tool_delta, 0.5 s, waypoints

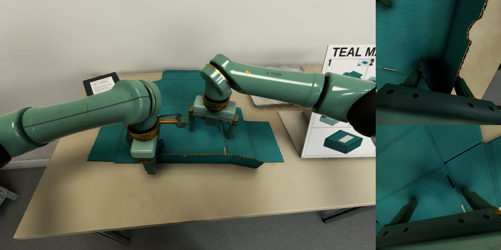R 73 438 343, 0 100 0, 96 0 -26, 110. L -95 426 239, 0 100 -1, -1 -1 -100, 67. Base. Head 0 50. Camera 453, 0 77 64, 100 0 0

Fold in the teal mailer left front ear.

R500501511500500500501 L447499442500500499513 B500500500
